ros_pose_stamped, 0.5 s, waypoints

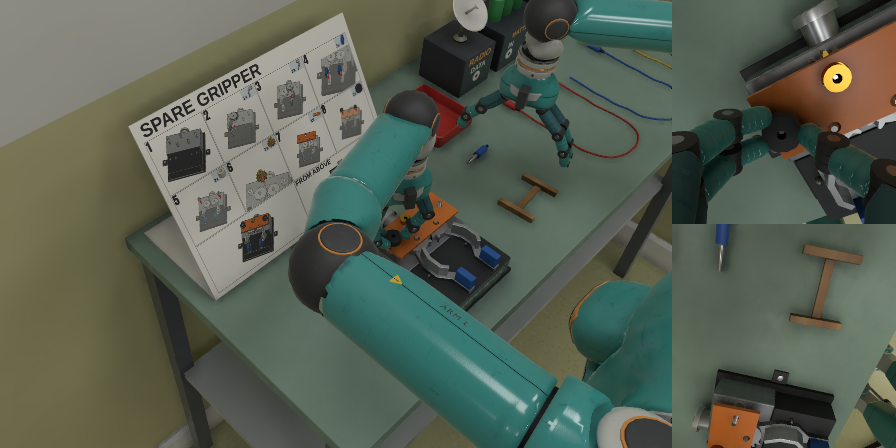R 472 -273 138, 0 0 -100, -95 -31 0, 126, tips 0 -90 136, 12 89 137, -12 89 138. L 499 -17 84, 0 0 -100, -50 -86 0, 18, tips 0 18 145, 12 -16 146, -12 -18 146. Base. Camera 79 566 915, 45 -48 -75, -71 -71 3
right_pose: {position: {x: 0.4715, y: -0.2727, z: 0.1378}, orientation: {x: -0.809, y: 0.588, z: 0.001, w: 0.002}}
right_gripper: {position: 0.1261}
right_thumb: {thumb_x: 0.0000, thumb_y: -0.0899, thumb_z: 0.1362}
right_index: {index_x: 0.0115, index_y: 0.0888, index_z: 0.1374}
right_middle: {middle_x: -0.0115, middle_y: 0.0890, middle_z: 0.1375}
left_pose: {position: {x: 0.4988, y: -0.0171, z: 0.0840}, orientation: {x: 0.966, y: -0.260, z: 0.001, w: 0.000}}
left_gripper: {position: 0.0179}
left_thumb: {thumb_x: 0.0000, thumb_y: 0.0181, thumb_z: 0.1447}
left_index: {index_x: 0.0115, index_y: -0.0163, index_z: 0.1458}
left_middle: {middle_x: -0.0115, middle_y: -0.0176, middle_z: 0.1462}
base: {forward: 0.0000, left: 0.0000, turn_left: 0.000}

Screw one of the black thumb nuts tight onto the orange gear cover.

right_pose: {position: {x: 0.4716, y: -0.2725, z: 0.1376}, orientation: {x: -0.809, y: 0.588, z: 0.001, w: 0.002}}
right_thumb: {thumb_x: 0.0000, thumb_y: -0.0898, thumb_z: 0.1362}
right_index: {index_x: 0.0115, index_y: 0.0887, index_z: 0.1375}
right_middle: {middle_x: -0.0115, middle_y: 0.0890, middle_z: 0.1376}
left_pose: {position: {x: 0.4969, y: -0.0143, z: 0.0839}, orientation: {x: 0.678, y: -0.735, z: 0.001, w: 0.001}}
left_gripper: {position: 0.0030}
left_thumb: {thumb_x: 0.0000, thumb_y: 0.0070, thumb_z: 0.1407}
left_index: {index_x: 0.0115, index_y: -0.0091, index_z: 0.1433}
left_middle: {middle_x: -0.0115, middle_y: -0.0078, middle_z: 0.1428}
base: {forward: 0.0004, left: -0.0002, turn_left: 0.000}
